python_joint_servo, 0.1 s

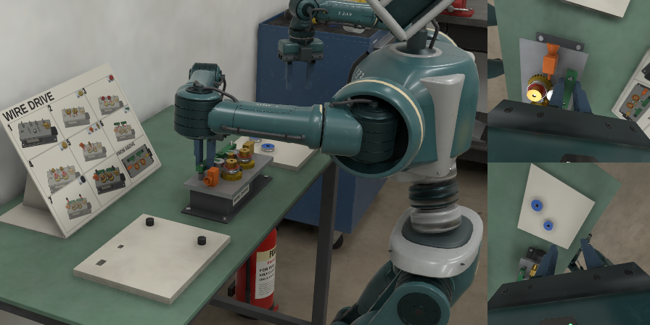R joints 106 73 -94 115 -80 99 -87, 387 -332 186, 0 0 -100, -77 -64 0, 45. L joints 93 19 -96 89 -88 85 -22, 474 42 91, 0 0 -100, 100 -1 0, 17. Torso joints 405. Base. Camera -234 1415 791, 37 -83 -41, -91 -42 3
right.servo_j([1.856, 1.271, -1.633, 2.008, -1.401, 1.723, -1.516])
right.gripper.move(0.045)
left.servo_j([1.615, 0.340, -1.680, 1.551, -1.531, 1.478, -0.376])
left.gripper.move(0.017)
torso.move(0.405)
base.move(0.000, 0.000, 0.000)

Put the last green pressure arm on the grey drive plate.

left.servo_j([1.605, 0.340, -1.685, 1.551, -1.540, 1.469, -0.375])
left.gripper.move(0.000)
